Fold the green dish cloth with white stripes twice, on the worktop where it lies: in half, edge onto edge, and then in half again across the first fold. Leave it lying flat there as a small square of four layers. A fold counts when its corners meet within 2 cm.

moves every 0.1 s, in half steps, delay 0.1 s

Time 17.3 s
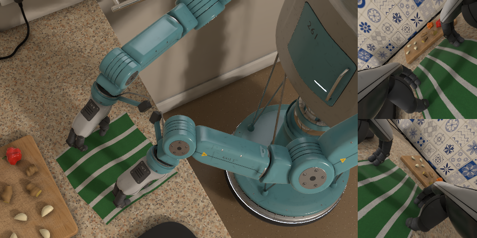C563 R463793385499600500423499436040t515520625i521574625m504574625e525756458 L489793353500600500581501559040t515480624i521425625m504426625e581758358

hold
hold
hold
Rt500505500i500495500m500495500 Lt500495500i500505500m500505500
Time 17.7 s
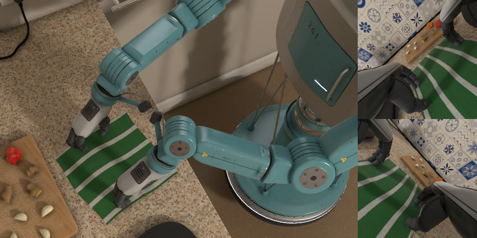C563 R463793385499600500423499436040t515520624i521574625m504574625e525756458 L489793353500600500581500559039t515480624i521425625m504426625e581758358

Ri500489500m500490500 Lt500490500i500510500m500510500
Rt500505500m500495500 Lt500497500i500501500m500500501
R499510501t500505500i500495500m500495500 Lt500493499i500503500m500501500
Rt501505500i500498500m500497500 Lt501493499i500503500m500501500
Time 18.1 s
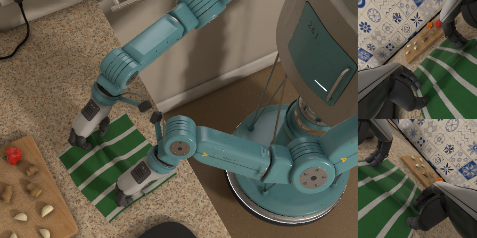C563 R463793385499600500423499436028t515523625i521564625m504567625e525756458 L489793353500600500581500559029t515475624i521430625m504431625e581758358

hold
Rt500506500 Li500503499
Rt501504499i500497499 Lt500497499i500503499m500502499
Rt501507498i500494498m500498499 Lt500497500m500502500
